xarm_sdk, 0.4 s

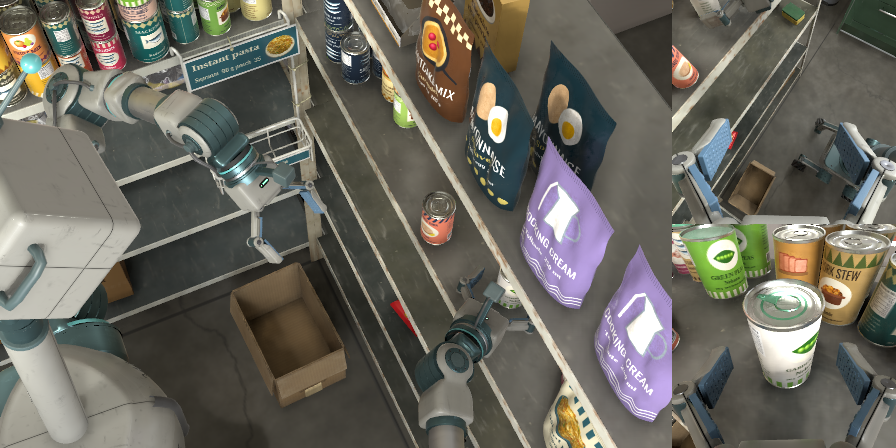R 695 10 1031, 80 49 -34, 53 -85 0, 96. L 409 174 1141, 35 -61 -71, -87 -50 0, 96. Base. Camera 211 -530 2419, 17 47 -86, 92 -39 -3
right.set_servo_cartesian([695.0, 10.4, 1030.7, 179.3, -70.0, 32.5])
right.set_gripper_position(850)
left.set_servo_cartesian([408.8, 173.7, 1141.2, 179.9, -44.8, -59.9])
left.set_gripper_position(850)
base.move(0.0, 0.0, 0.0)

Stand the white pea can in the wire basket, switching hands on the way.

right.set_servo_cartesian([709.1, 19.7, 1021.7, 179.0, -70.1, 32.7])
left.set_servo_cartesian([408.6, 173.5, 1141.3, 179.8, -44.8, -59.9])
base.move(0.1, -0.1, 0.0)
